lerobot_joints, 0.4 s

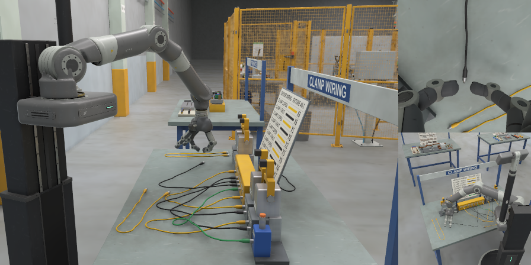R joints -69 71 3 64 -18 53 -108, 283 648 922, 0 0 -100, -98 21 0, 18, tips 0 -22 158, 30 125 157, 0 19 161, -30 125 157. Torso joints 970. Base. Camera 933 -948 1409, -37 90 -22, 92 38 0
{"j1.pos": -69.2, "j2.pos": 70.7, "j3.pos": 3.3, "j4.pos": 63.9, "j5.pos": -18.5, "j6.pos": 53.3, "j7.pos": -108.5, "grip.pos": 12, "thumb_x.pos": 0.0, "thumb_y.pos": -22.0, "thumb_z.pos": 158.1, "index_x.pos": 30.3, "index_y.pos": 124.9, "index_z.pos": 156.6, "middle_x.pos": 0.0, "middle_y.pos": 19.2, "middle_z.pos": 160.5, "ring_x.pos": -30.3, "ring_y.pos": 124.9, "ring_z.pos": 156.9, "t1.pos": 970.1, "forward.pos": 0.0, "left.pos": 0.0, "turn_left.pos": 0.0}

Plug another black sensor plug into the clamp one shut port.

{"j1.pos": -69.6, "j2.pos": 71.6, "j3.pos": 3.4, "j4.pos": 62.7, "j5.pos": -18.4, "j6.pos": 53.3, "j7.pos": -108.0, "grip.pos": 12, "thumb_x.pos": 0.0, "thumb_y.pos": -22.2, "thumb_z.pos": 158.0, "index_x.pos": 30.3, "index_y.pos": 125.1, "index_z.pos": 156.2, "middle_x.pos": 0.0, "middle_y.pos": 19.3, "middle_z.pos": 160.5, "ring_x.pos": -30.3, "ring_y.pos": 125.1, "ring_z.pos": 157.0, "t1.pos": 970.1, "forward.pos": -0.1, "left.pos": 0.0, "turn_left.pos": 0.0}
